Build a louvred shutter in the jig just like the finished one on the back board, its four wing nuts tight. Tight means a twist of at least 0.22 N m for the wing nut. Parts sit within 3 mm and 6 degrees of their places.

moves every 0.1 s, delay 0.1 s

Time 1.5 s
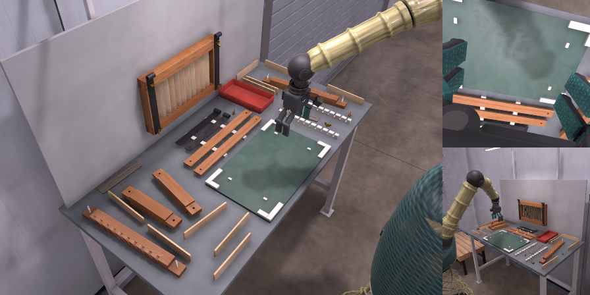C544 R560721507500600500433500425112e668611512

hold
B502500504
B508500514
B517500527
R496502500 B524501540
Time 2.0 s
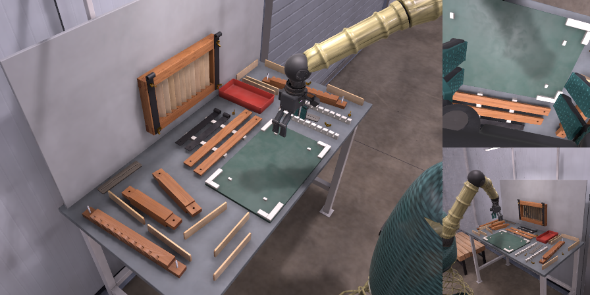C544 R552721505500600500437500423112e659611515

B531501553
R498500499 B536502560
R499499499 B541503568
B543503570
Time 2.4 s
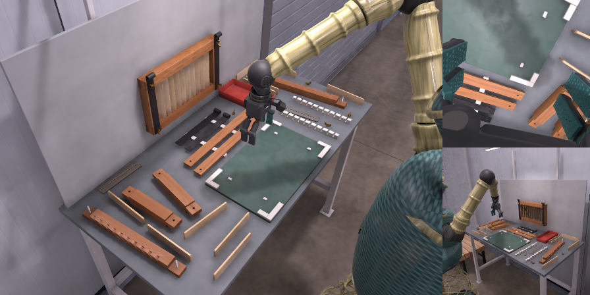C544 R518721492500600500452500412112e621611523

B543503570
B543503569
B541502565
B536502558
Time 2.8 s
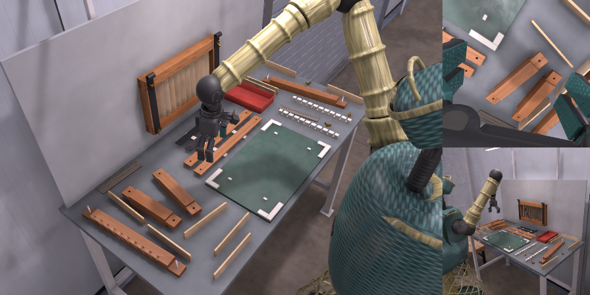C544 R482721472501600500471500404112e578611523

B530502551
B524501539
B516501524
R503499501 B507500512
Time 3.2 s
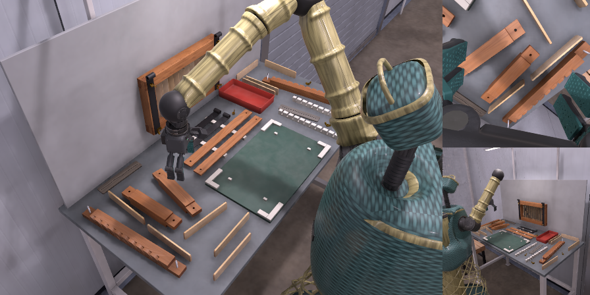C544 R464722456501600501483501401112e552611519

R503499502
hold
hold
hold
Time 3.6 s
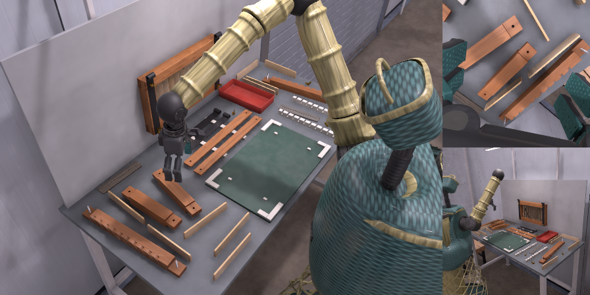C544 R464721456500600500484500401112e552611519

hold
hold
R493507495500502500460
R483515490500504500460
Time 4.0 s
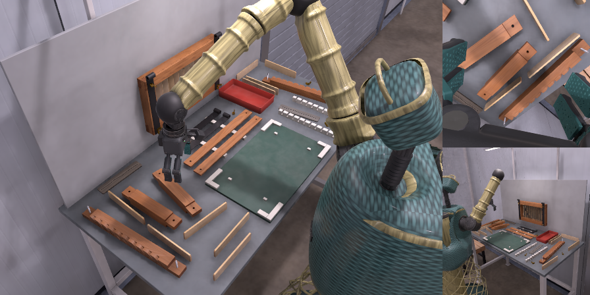C544 R463722455500600500483500402111e550611518

R475522485500506500460
R471527481500508500463
R468529479500509500500e461512473
R466530478500510501500e461515473
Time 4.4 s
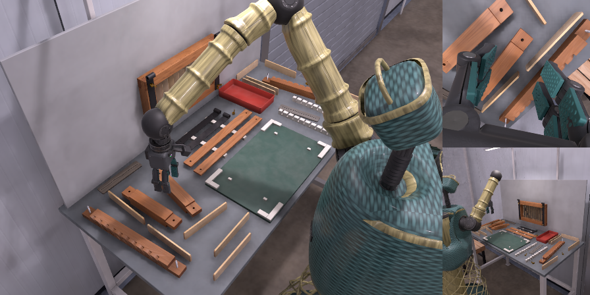C544 R451734448501600500471501404058e535615507

R465531479500509501500
R466531479500509501500
R466531478500509501500
R466531478500509501500
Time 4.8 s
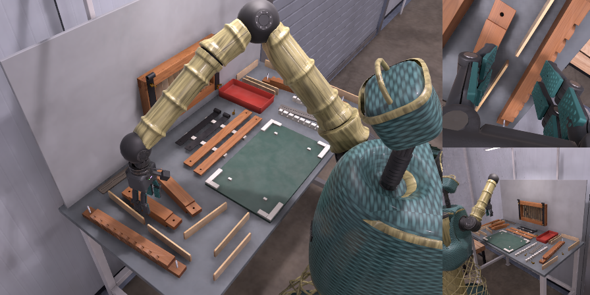C544 R435748438501600501458501409058e518623493

R468529481499509501500e470523476
R472526483499508501500e474523481
R479521487500506501500e480518484
R486515491500504501500
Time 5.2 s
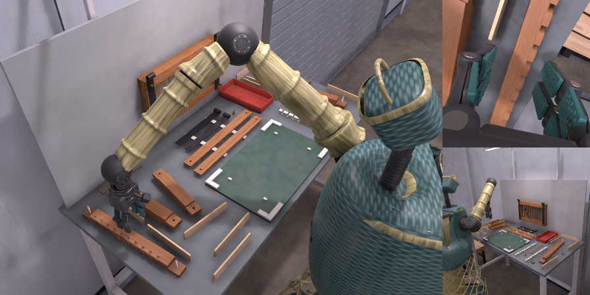C544 R423759431501600500448501415058e506633484

R493507496
hold
R501499500500500501500
hold
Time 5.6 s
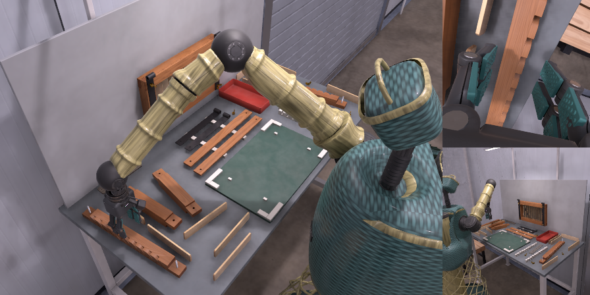C544 R421761430500600500446500416058e505634482

R500501499
R499510501
R499520502
R499526501
